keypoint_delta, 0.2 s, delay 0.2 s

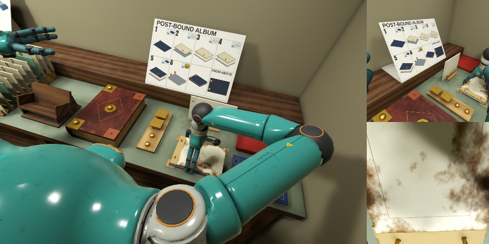R 94 659 451, 0 100 1, -29 1 -96, 126, tips 0 -79 143, 12 79 143, -12 79 143. L -395 292 598, 92 7 39, 39 -3 -92, 126, tips 0 75 145, 12 -74 147, -12 -74 147. Base. Camera 676, 5 72 69, 100 -7 0

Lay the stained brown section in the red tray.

R501491501499500494501499503t500520507i500486505m500486505 L500500500 B500500500
